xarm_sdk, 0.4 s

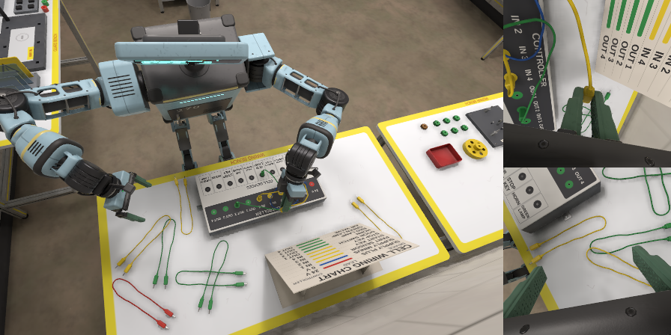R 473 -271 213, 15 45 -88, 95 -31 0, 110. L 618 177 190, 39 -25 -89, 90 -13 43, 12. Base. Camera 855 -84 1056, -42 20 -88, 31 95 7
right.set_servo_cartesian([473.3, -271.3, 213.1, -179.9, -28.0, 71.7])
right.set_gripper_position(850)
left.set_servo_cartesian([617.9, 176.6, 190.4, 154.4, 10.1, 76.9])
left.set_gripper_position(91)
base.move(0.0, 0.0, 0.0)

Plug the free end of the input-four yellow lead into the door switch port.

right.set_servo_cartesian([473.2, -271.4, 213.5, -179.9, -28.0, 71.7])
left.set_servo_cartesian([601.2, 169.7, 208.7, 152.2, -1.8, 66.4])
left.set_gripper_position(0)
base.move(-0.1, 0.0, 0.0)
